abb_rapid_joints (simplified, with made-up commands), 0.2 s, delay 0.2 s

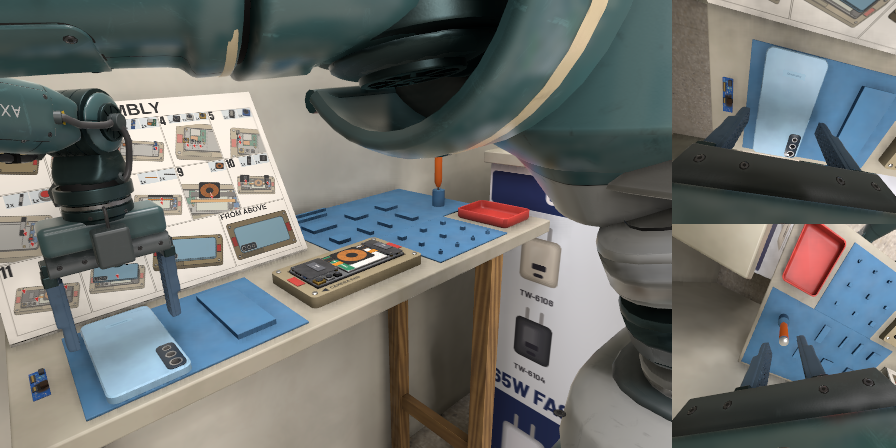R joints 91 57 -84 94 -89 97 -4, 485 -319 153, 0 0 -100, -65 76 0, 36. L joints 80 78 -94 120 -99 80 44, 361 341 39, 0 0 -100, 1 -100 0, 92. Torso joints 387. Base. Camera -116 395 271, 77 -56 -31, -60 -80 -6
T_ROB_R: MoveAbsJ [90.8,57.5,-83.7,93.8,-89.0,96.9,-4.3], v10, fine, tool0;
T_ROB_R: g_MoveTo 36.2;
T_ROB_L: MoveAbsJ [80.2,77.8,-93.5,120.4,-98.7,80.0,43.8], v10, fine, tool0;
T_ROB_L: g_MoveTo 91.5;
Set_torso [387.1];
Set_base [0.0,0.0,0.0];

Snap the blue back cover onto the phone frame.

T_ROB_L: MoveAbsJ [78.2,77.0,-94.5,119.4,-100.6,77.6,44.0], v40, fine, tool0;
